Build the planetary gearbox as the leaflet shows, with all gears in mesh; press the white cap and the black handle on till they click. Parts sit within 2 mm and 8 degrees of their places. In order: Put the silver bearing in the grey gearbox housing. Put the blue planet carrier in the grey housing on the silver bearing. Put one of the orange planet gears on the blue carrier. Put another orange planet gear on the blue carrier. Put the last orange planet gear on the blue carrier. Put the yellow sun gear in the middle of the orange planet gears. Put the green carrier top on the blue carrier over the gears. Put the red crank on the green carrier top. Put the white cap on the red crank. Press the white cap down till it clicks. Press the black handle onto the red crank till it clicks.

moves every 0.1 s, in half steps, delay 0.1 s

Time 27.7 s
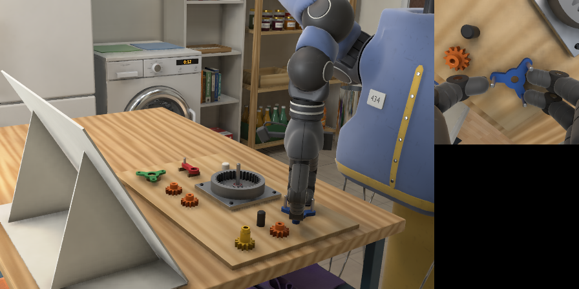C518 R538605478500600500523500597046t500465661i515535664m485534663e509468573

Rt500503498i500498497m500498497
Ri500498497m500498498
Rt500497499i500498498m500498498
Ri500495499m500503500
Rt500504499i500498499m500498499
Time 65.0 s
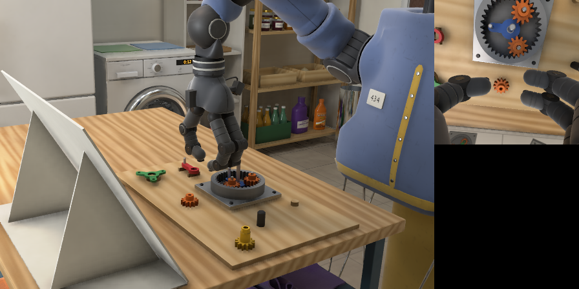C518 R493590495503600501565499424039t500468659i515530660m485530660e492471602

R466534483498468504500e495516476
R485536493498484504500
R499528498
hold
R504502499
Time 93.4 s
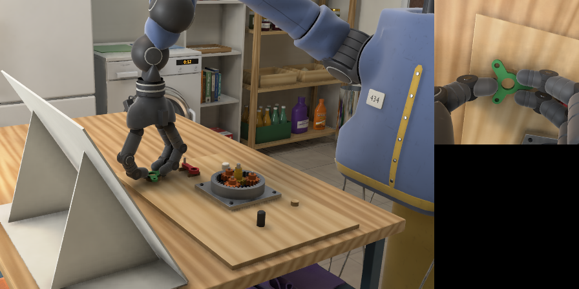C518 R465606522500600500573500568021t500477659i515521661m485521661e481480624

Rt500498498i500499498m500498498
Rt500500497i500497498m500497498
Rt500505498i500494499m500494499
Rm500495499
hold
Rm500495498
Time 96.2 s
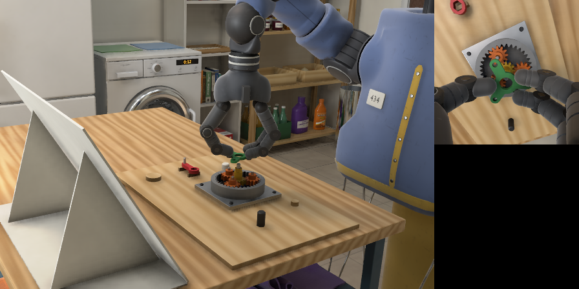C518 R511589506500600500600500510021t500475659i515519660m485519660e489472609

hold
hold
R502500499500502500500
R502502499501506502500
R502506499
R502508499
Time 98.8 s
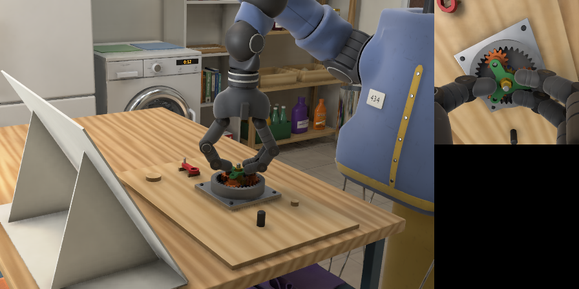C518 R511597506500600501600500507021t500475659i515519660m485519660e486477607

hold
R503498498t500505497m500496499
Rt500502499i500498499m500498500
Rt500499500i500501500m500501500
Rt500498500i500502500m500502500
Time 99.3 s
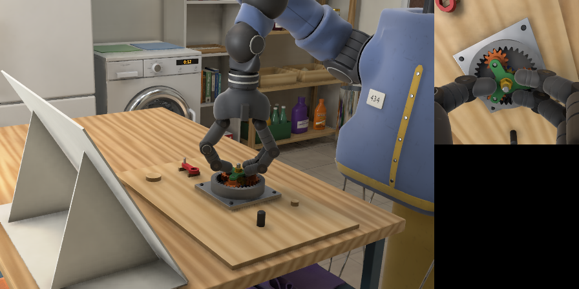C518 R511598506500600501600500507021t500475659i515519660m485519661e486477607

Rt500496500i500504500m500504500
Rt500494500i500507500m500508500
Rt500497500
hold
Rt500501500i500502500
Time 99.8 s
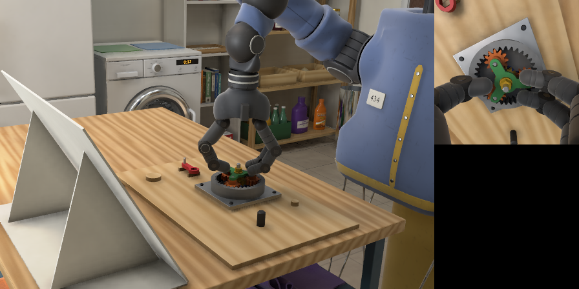C518 R511598506500600501600500507033t500470659i515526660m485526661e486477607

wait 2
R503488500
R502474503
R492462513
R475456527500498500500
R451468548500492500500e494488563
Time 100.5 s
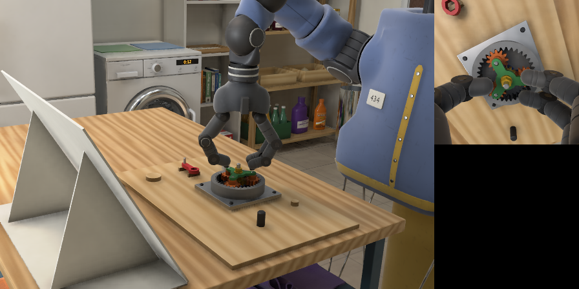C518 R510593507500600501600500507033t500471659i515527660m485527661e487475609

R430492567500488500500e487500578
R422502576500488500500e483508586
R429500576500490500500e485510582
R444510560501492502500e485514562
R465530537501494502500e483522532
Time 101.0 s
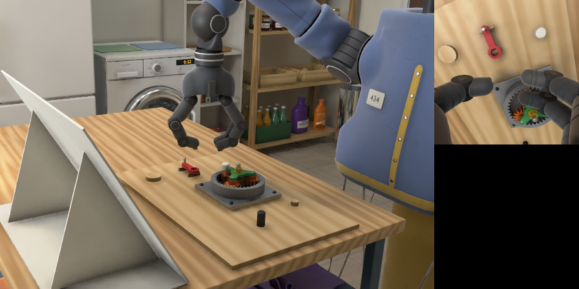C518 R493590525500600500599500516033t500471659i515527660m485527661e484475630

R482536516
R495530503
R502518499
hold
R504498499500500500500
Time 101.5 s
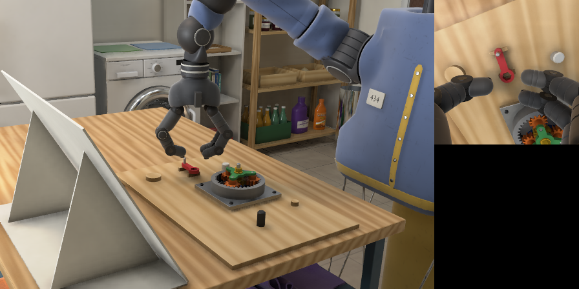C518 R487598530500600500598500519033t500471659i515527660m485527661e481479634

hold
hold
R502502499
R502508499
R502516496
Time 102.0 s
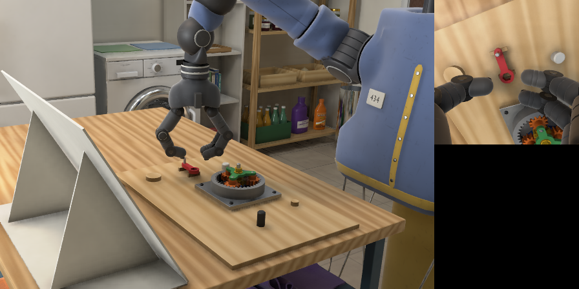C518 R487599530500600500598500519033t500471659i515527660m485527661e481479634

R502520496
R502522496
R503522498
R504518499
R504512499t500503500i500498500m500498500
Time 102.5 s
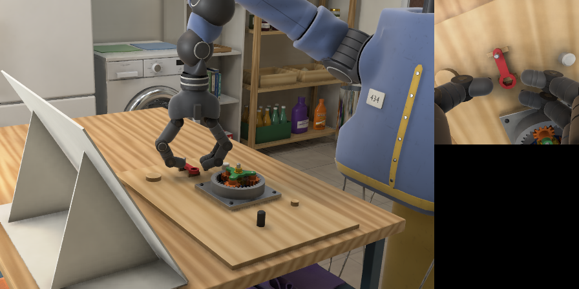C518 R487605529500600500598500519033t500471659i515527660m485527661e479483632

R504506499t500511500i500490500m500489500
R504502499t500512500i500488500m500487500
R503500500t500510500i500488500m500488500
Rt500506499i500494499m500494499e502498499
R502498499t500495499i500499499m500499499
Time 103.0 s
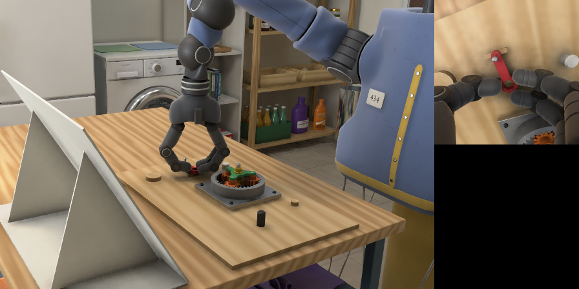C518 R488607529500600500598500519010t500483659i515516661m485515661e478484632

Rt500497498i500498498m500498498
Rt500499498i500497498m500497498
Rt500505498i500495498m500494498
Rt500504499m500496499
Ri500496499
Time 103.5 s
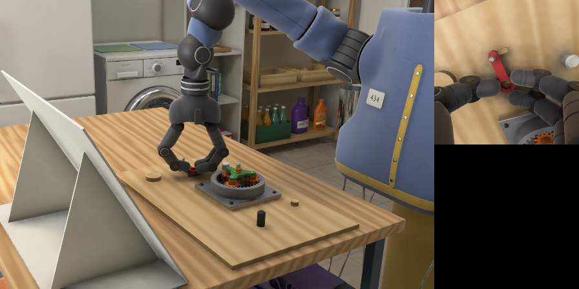C518 R487607529500600500598500519010t500481657i515514659m485513659e478483631

hold
Ri500497499
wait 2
R503490500
R503478500
R503462498i500496498m500496499
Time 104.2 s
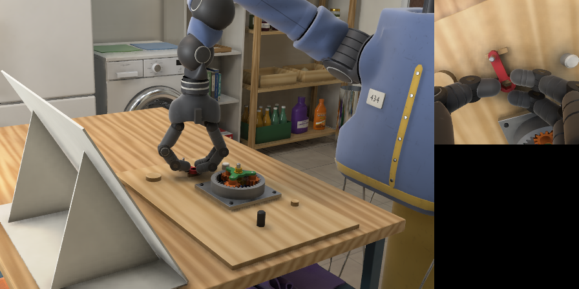C518 R487606529500600500598500519009t500481658i515514660m485512660e478483632

R505446494500498500500
R513424488500496500500
R525410480502494499500e533454494
R539418465502492499500e534454476
R551438451502492499500t500505498i500495498m500496498e529464457
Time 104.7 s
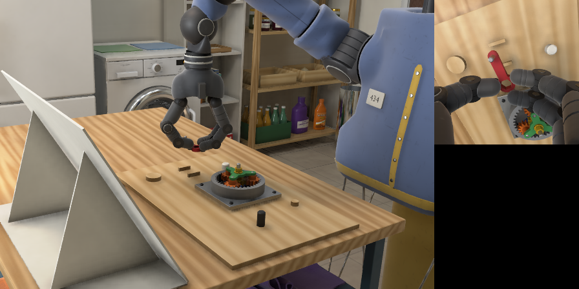C518 R490590527501600500598499522009t500481658i515513660m485512660e484475633

R561466437502492499500e520480439
R568488429502492499500e514492426
R564504435502492499500t500504499i500496498e510502429
R556512448499494498500e505508442
R539526465t500504498
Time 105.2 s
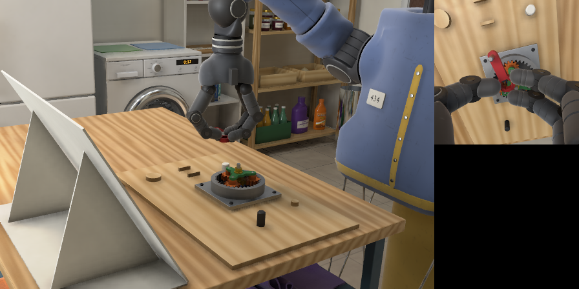C518 R505582511501600501596498529009t500481658i515513660m485512660e490469616

R522534482499498498500
R511534495
R506522498
R504510499
hold
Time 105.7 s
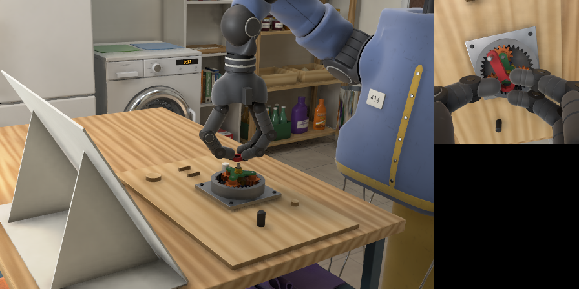C518 R510590506502600501595497531009t500481659i515513660m485512660e489473609

R503498500
hold
hold
R504502499497506507500
R504504499497510512500
R506506501498512514500
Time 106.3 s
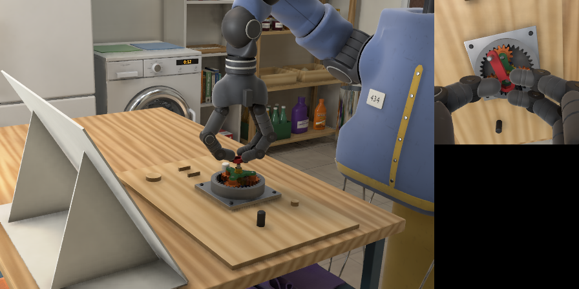C518 R511591506501600500596499529009t500481659i515513660m485512660e488473609

R504506499498512514500
R504508499499508508500
R504508499
R503506500
R502502499
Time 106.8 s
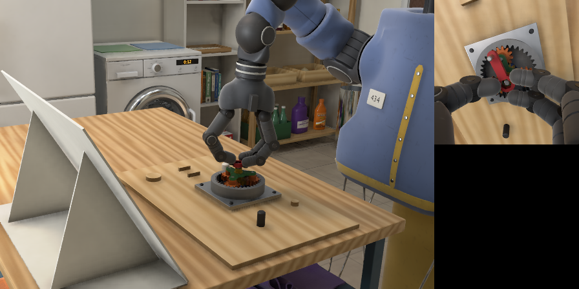C518 R511593506492600499597508521009t500481659i515513660m485512660e489473607

R502500499
R504502499
R504502499
R503502500
R502502499
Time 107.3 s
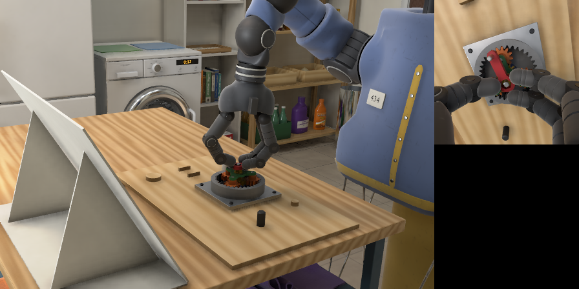C518 R511594506492600499597508521009t500481659i515513660m485512660e489473606

R502504499i500496499
R504504499t500504499m500497499
R503504500i500498499m500499499
R503504500i500499499m500498499
R503498500i500499500m500498500
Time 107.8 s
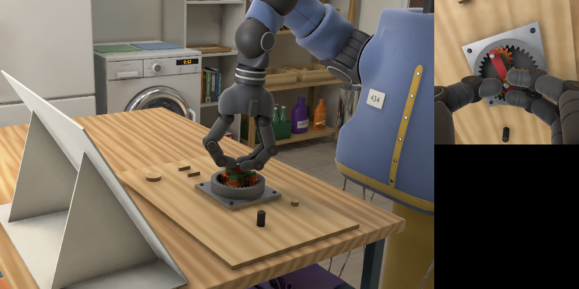C518 R511596506492600499597508521003t500483658i515509658m485509659e489474606

Rt500503499
Ri500499501m500498500
Rt500504498i500502500m500501499
Ri500499500m500497499
hold
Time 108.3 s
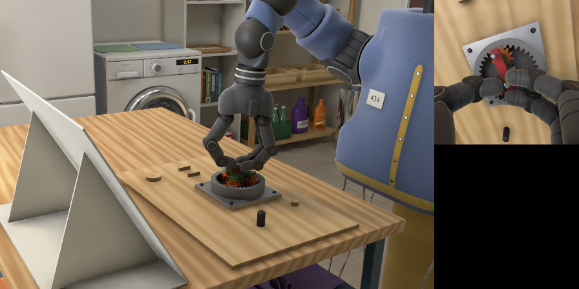C518 R511595506492600499597508521001t500484658i515508658m485508659e489474606

Rt500500502i500505502m500505502
Ri500505502m500506502
hold
hold
hold
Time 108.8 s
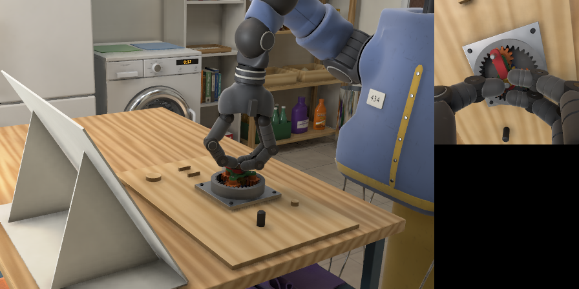C518 R511595506492600499597508521002t500486658i515511659m485511659e489474606

hold
Rt500499501
hold
Rt500490502i500509501m500509500
R503500498t500485503i500512501m500511500
R503492498t500486501
R503478500t500494499i500507501
R501466519500498500500i500504500m500503500
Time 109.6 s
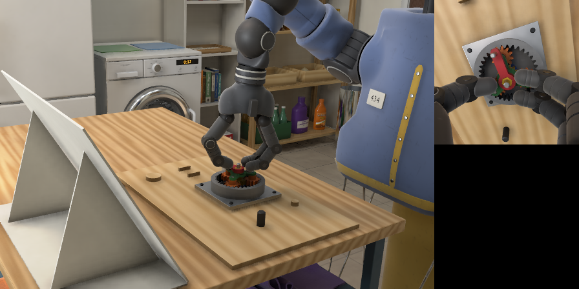C518 R511595506492600499597508521024t500474661i515521660m485521660e489474606

R495466548500496497500
R488476580501492494500t500501500e485494589
R481490607501490492500e480504616
R481500617501488492500e479514621
R480502610503488493500
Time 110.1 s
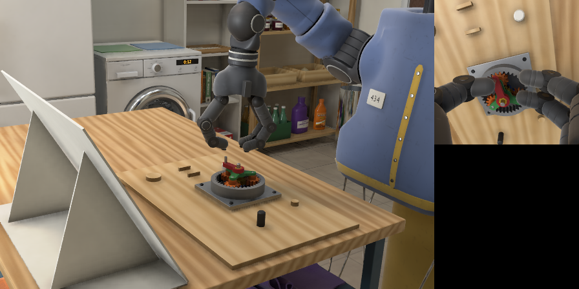C518 R508589525497600499596504528028t500474659i515525660m485524660e486472632

R486514587504492495500
R494534556504494495500
R497542527
R500532507
R503518500e495508496
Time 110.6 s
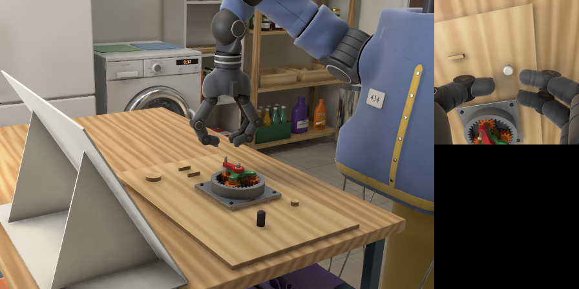C518 R505595541501600500594500534028t500474659i515525660m485524660e482478644

hold
hold
hold
hold
R503506498
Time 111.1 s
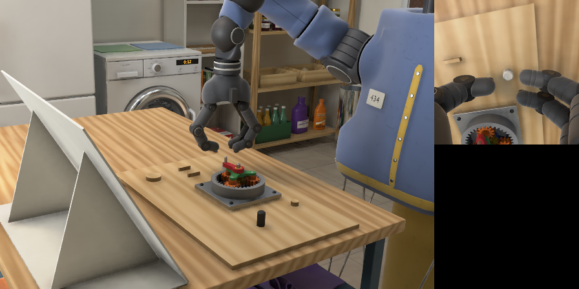C518 R505598542501600500594499533028t500474659i515525660m485524660e482478643

R503516498
R503524498
R503528498
R503528498
R504526499
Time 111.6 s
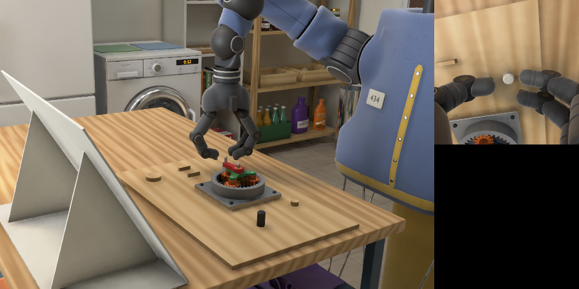C518 R505604541501600500594499533028t500474659i515525660m485524660e479482641

R504518499
R503512500t500505500i500496500m500496500
R502506499t500506500i500495500m500495500
R502504499i500495500m500495500
Rt500503500i500495500m500495500
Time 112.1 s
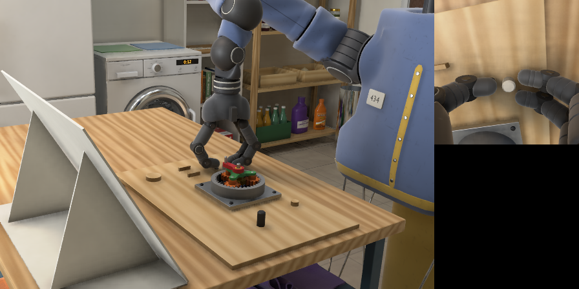C518 R505608541501600500594499533022t500477659i515522660m485522660e478485640

Rt500503500i500495500m500495500
Ri500495500m500495500
Rt500503500i500495500m500495500
Rt500504500i500495500m500495500
Rt500504500i500495500m500495500
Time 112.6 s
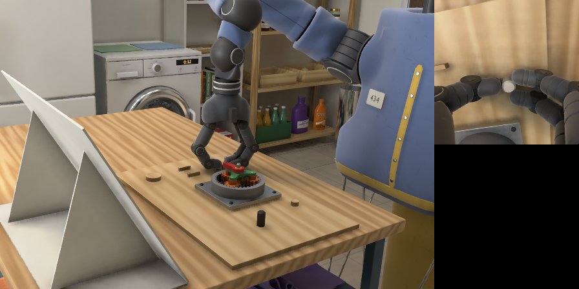C518 R505609541501600500594499533010t500482659i515515660m485515660e477485640

Rt500499500i500499500m500495500
Rt500501498i500499499m500499499
Ri500498498
Ri500499499m500501499
R502496499t500503499i500498499m500499499
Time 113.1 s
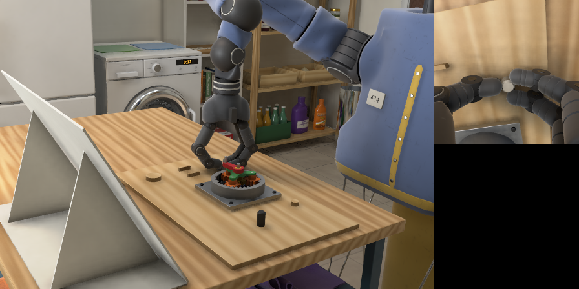C518 R505609541501600500594499533007t500483658i515513660m485511660e477485640

R502488499e503492505
R502478499
R503458500500498500500
R504440499500496500500
R505418487500496500500e527460510
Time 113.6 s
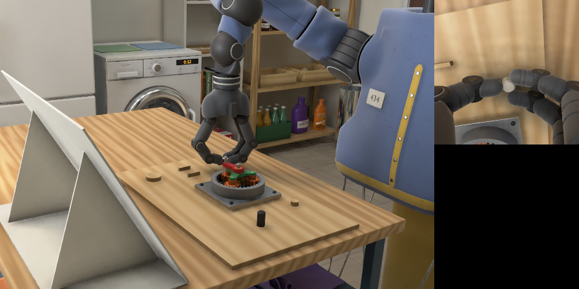C518 R505603541501600500594499534006t500484658i515513660m485512660e480480642

R508406470500494500500e534450493
R510412449502492499500m500498499e532454469
R510432429502492499500i500497499
R510462407500492500500
R513486395500492500500
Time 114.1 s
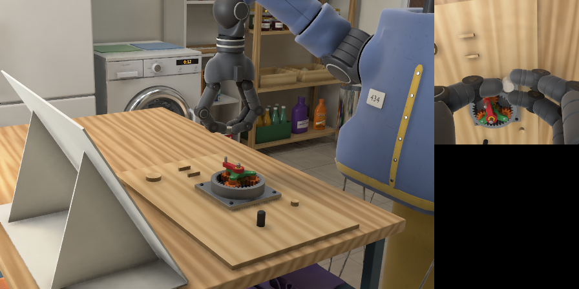C518 R506583531501600500592499540006t500484658i515513660m485512660e487470636

R517500394500492500500e513498395
R520508407500494500500e515500408
R515522438498496501500e502512437
R508534470498498501500
R503532490
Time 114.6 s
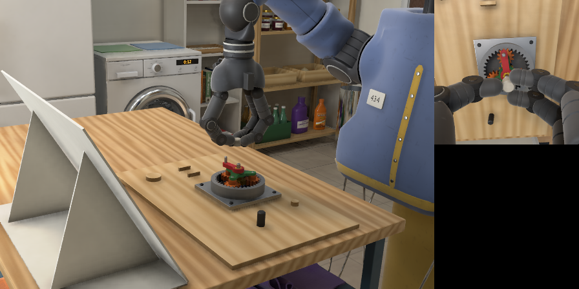C518 R509584507502600501589498545006t500484658i515512660m485512660e491469612

R500524497
R502512499
hold
hold
hold
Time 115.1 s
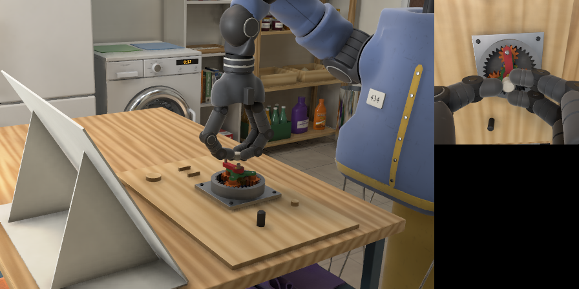C518 R509590506502600501589498545006t500484658i515512660m485512660e489473609

R503500500
R504502502
R506502501
hold
hold
